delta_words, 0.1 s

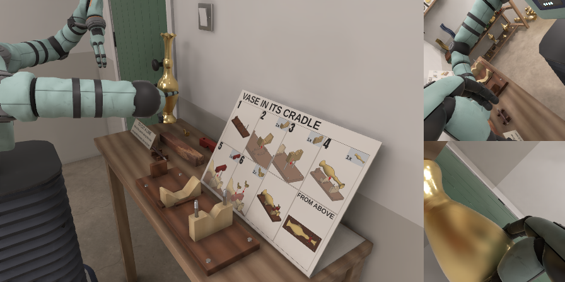R -177 347 1183, 62 3 78, -78 -4 62, 80, tips 14 -8 104, 18 85 105, 4 84 105. L -387 220 1082, 0 100 0, -44 0 90, 55, tips 13 -5 105, 18 -72 105, 3 -73 105. Base. Camera 522, 0 44 90, 100 0 0

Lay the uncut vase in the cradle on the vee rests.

R right 6 up 18 near 24 cw 4 tipleft 5 close 15t498534502i499479502m500484499 L right 0t500500500i500500500m500500500 B500500500
